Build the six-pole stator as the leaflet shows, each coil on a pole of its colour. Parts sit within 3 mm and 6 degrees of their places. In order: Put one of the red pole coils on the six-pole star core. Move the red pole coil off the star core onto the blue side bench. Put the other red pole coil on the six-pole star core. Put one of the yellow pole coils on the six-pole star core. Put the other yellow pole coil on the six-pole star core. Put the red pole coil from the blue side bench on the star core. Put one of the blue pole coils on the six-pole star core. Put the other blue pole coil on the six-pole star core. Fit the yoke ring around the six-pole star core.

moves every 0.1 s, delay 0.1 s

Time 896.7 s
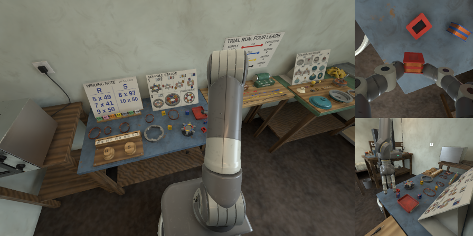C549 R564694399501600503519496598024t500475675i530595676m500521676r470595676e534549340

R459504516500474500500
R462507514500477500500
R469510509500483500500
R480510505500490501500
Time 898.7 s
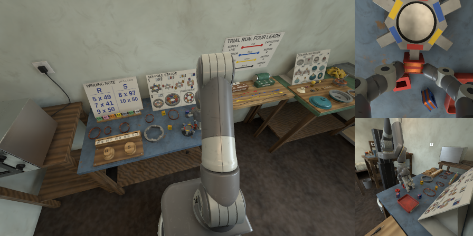C549 R538700405499600503474497597024t500475675i530595676m500521676r470595676e528553343

R492500497
R493500498
R495500498
R497500498t500516494i500499500m500476490r500499500
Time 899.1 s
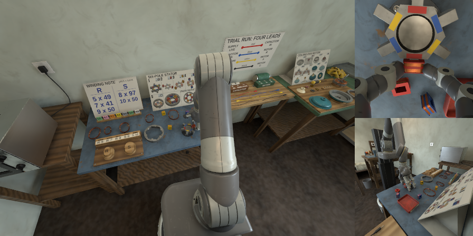C549 R534700404499600503474497596024t500475675i530595676m500521676r470595676e526552343

Rt500505498m500491497
R499499500t500499500i500501500m500501500r500501500
Rt500498500i500501500m500502500r500501500
hold
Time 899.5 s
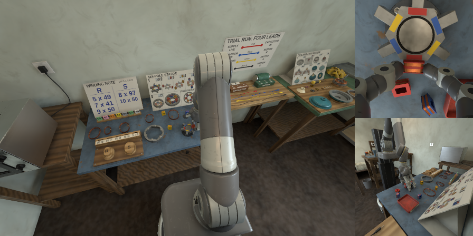C549 R534700404499600503474497597027t500473675i530596676m500523677r470596676e526552342

hold
hold
R500494500
R500488499
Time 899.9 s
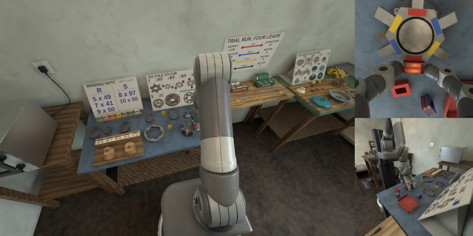C549 R534699404499600503474497597029t500472675i530596676m500524677r470596676e526551342

R497483499500498500500
R492481501500494500500t500499500i500502499m500501500r500502499
R481487501500486499500t500498501i500515492m500503501r500515492
R471495502500478499500t500497501i500517490m500505501r500517490
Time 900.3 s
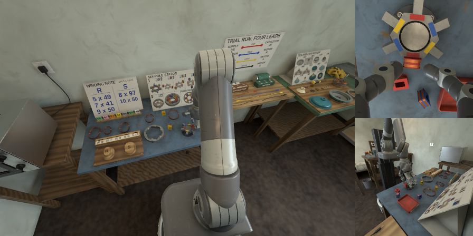C549 R529692404499600503463496593030t500472675i530599675m500525677r470599675e524547338

R463499502500473500500t500497501i500516490r500516490
R460499502500470500500t500496500i500514490m500504501r500514490
R458499501500468500500t500497500i500512490r500512490e488503501
R457499502500468500500t500497500i500509492m500503500r500509492
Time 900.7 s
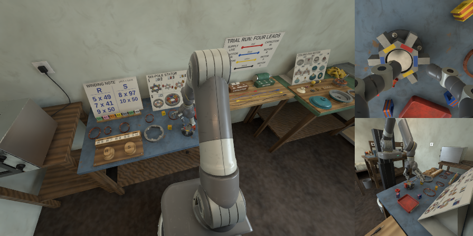C549 R512691405498600502426497567038t500468676i530619662m500530678r470619662e520548338

R458499502500469500500m500502500
R460499501500469500500t500498500m500502500
R464500501500472501500i500502499r500502499
R468502502500477501500
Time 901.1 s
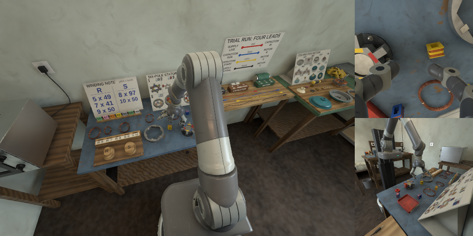C549 R495691406497600501405497530042t500466676i530624657m500531678r470624657e517550339

R479504502501485500500
R488505501501492500500
R495504500500497501500
hold
